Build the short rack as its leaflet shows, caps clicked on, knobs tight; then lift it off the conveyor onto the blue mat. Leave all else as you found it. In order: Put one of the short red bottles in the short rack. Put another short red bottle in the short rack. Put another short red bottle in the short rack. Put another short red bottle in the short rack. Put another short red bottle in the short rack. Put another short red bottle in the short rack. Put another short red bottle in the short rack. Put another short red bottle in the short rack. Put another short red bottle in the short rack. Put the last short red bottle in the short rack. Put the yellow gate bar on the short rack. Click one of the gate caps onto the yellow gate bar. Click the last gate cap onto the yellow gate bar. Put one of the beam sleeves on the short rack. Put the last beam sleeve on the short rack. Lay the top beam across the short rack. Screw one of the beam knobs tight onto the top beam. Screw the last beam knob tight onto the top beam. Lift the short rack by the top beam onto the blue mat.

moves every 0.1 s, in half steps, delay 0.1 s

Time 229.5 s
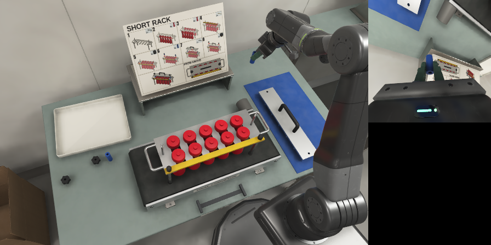C560 R574704443467591525439500421018e594600349

R497446413
R498452409
R496458405
R490468402
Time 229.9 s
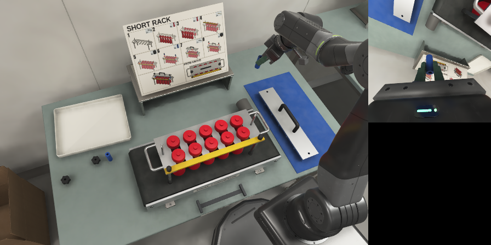C560 R573692424467591525439500421018e596590330

R484476402
R481484399
R481492397
R480496403
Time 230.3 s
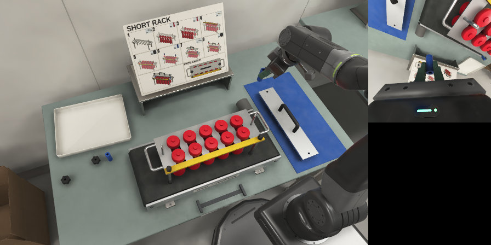C560 R571687403468591525439500421018e599584309

R481498412
R482500422
R485500430
R490498445
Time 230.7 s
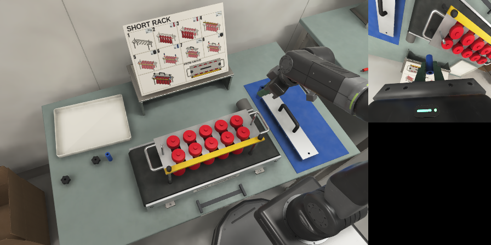C560 R567686383468591525439500421018e605582293

R492498459
R495502471
R496508481
R497512490
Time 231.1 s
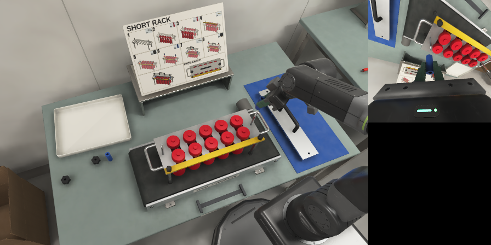C560 R565686374468591525439500421018e609582285

R498512496
hold
R500502500
hold
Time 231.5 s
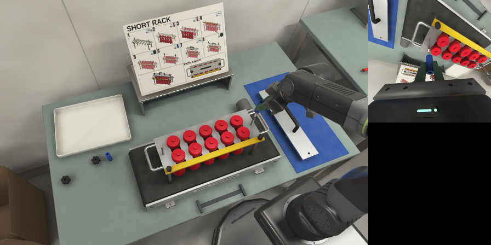C560 R565688372467591525439500421018e609582285

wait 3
R500500500
hold
hold
R500508500
R500516500
R498518500
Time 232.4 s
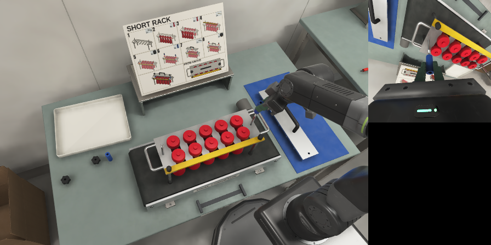C560 R565690372467591525439500421018e608582286

R498514500
R500510500
R502510500
R502516500
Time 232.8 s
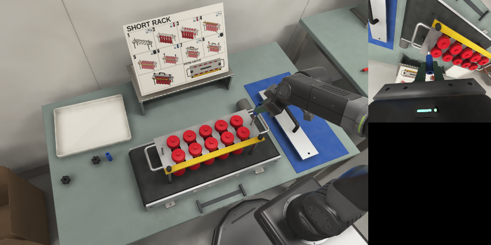C560 R565692372467591525439500421018e607582288

R502522500
R502530500
R504540502
R500542504
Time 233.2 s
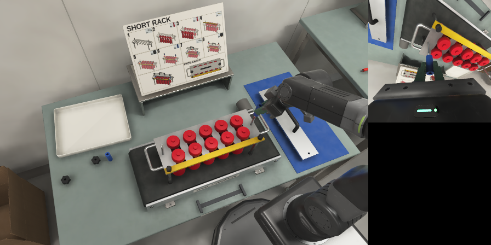C560 R565695372467591525439500421018e607582289

R500530500
R500528500
R498528502
R500530502
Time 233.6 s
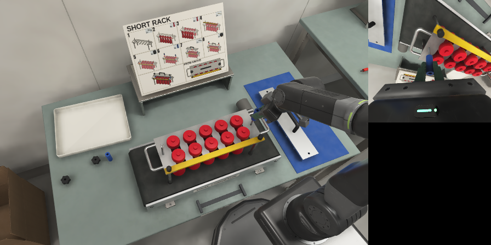C560 R565703372468591525439500421018e603582295

R500528502
R500524502
R500520504
R500516504
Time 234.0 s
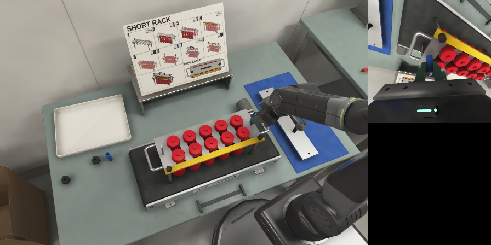C560 R565708372467591525439500421018e600583300

R500514504
R500514504
R500512504
hold
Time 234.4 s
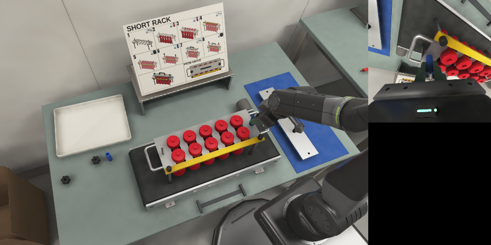C560 R565711372467591525439500421018e598583304

R500502504
hold
hold
R500500504500500500518
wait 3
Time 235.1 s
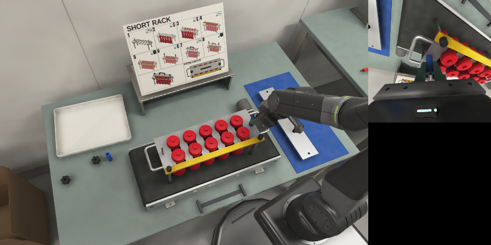C560 R565712372467591525440500420018e598583304

hold
hold
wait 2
R500498498
R502488498
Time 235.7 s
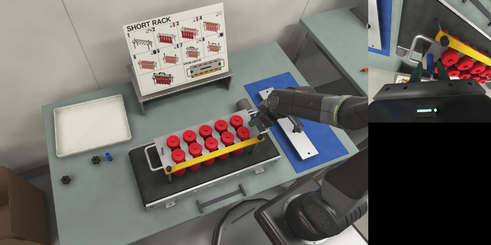C560 R565712373467591525439500420036e597583305

R504474496
R504458496
R502448498
R498446500496506498500
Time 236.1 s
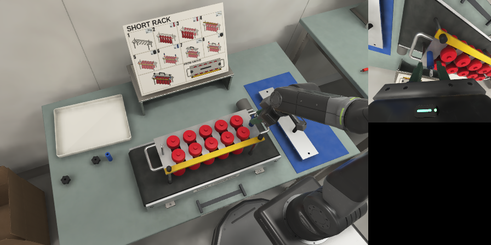C560 R566707372467591525439500421036e601582299

R492448501492512495500
R492464499489518491500
R496478500485524488500
R496484498483526488500
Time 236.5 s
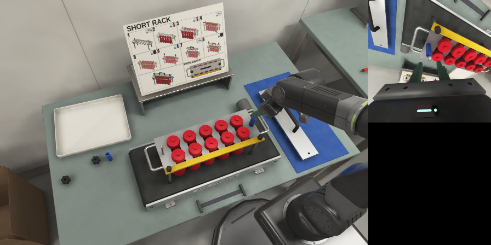C560 R565696372473594523433499426036e605582292

R494484497485524488500
R494486497485524488500
R494486497483526490500
R492484497485524490500
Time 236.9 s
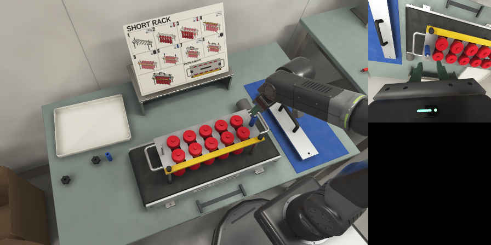C560 R564693372486598515420497440036e603582294

R492484497485522490500
R494488497487520491500
R496490500489518491500
R496492500491514493500
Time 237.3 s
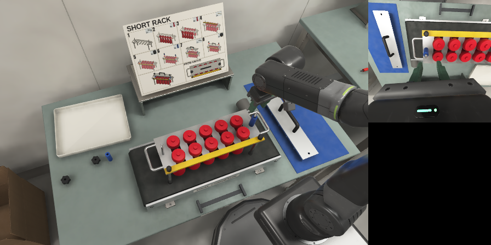C560 R562690371495600506410498456036e600582297

R496494500492510495500
R498496498494508497500
R498496498
hold
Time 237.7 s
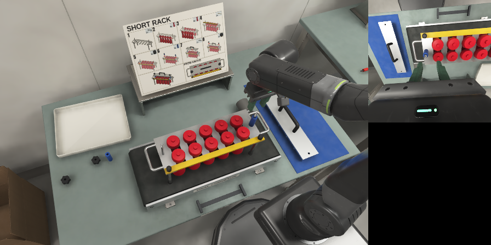C560 R561688371499600501407500464036e598583300

R500498500500500500500
R500500500
hold
hold
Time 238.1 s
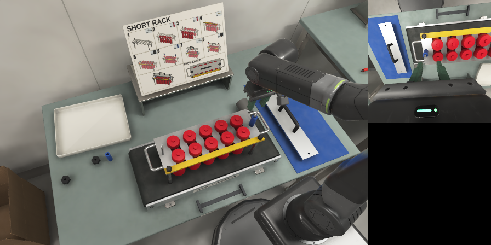C560 R561688371500600500407500464036e598583300

hold
B501503500
B502513500
B504527500
B507540500
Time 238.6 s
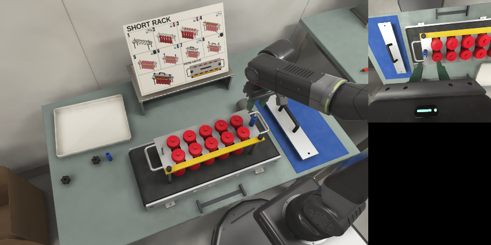C560 R560688371499600500407499464036e596583299

B509550500
B509557499
B509559499
B510557500
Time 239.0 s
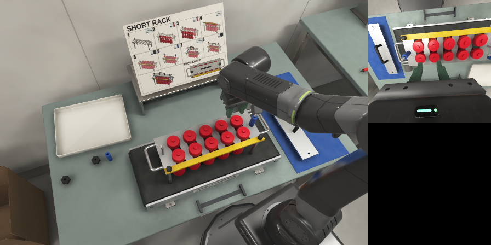C560 R540688363499600500407500464036e576583292

B509552500
B507544500
B505533500
B503519500
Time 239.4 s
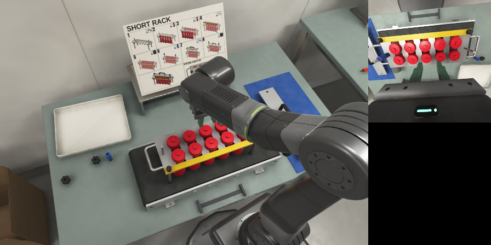C560 R517688355500600500406500465036e554583283

hold
hold
hold
hold
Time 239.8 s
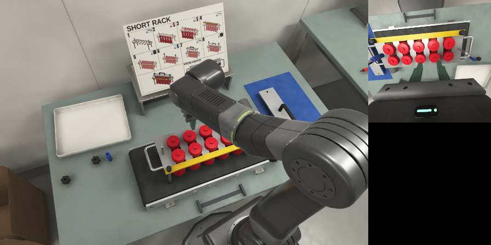C560 R514688353500600500406500465036e550583282

hold
hold
hold
R486500499
